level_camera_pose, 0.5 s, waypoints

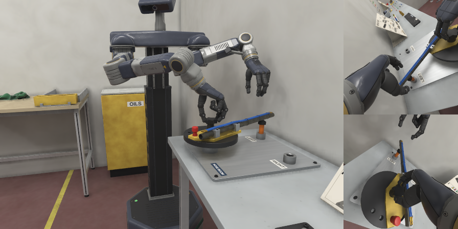R 140 218 799, 0 100 0, 97 0 22, 37, tips 15 23 124, 24 75 125, 5 75 125, -10 43 56, -22 42 51. L 345 145 946, -1 100 0, -29 0 96, 60, tips 15 -9 124, 23 -84 126, 6 -84 125, -10 -40 66, -21 -39 60. Base. Camera 345, 0 24 97, 100 1 0
R535554450500600500597500522037t500500500i500500500m500500500r500500500l500500500 L586536486499600500471500596060t500500500i500500500m500500500r500500500l500500500 B500500500

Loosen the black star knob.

R535549450500600500598500522057t500488500i500508500m501506500r500498504l500498504 L586539484500600500465500594058t500499500m500501500
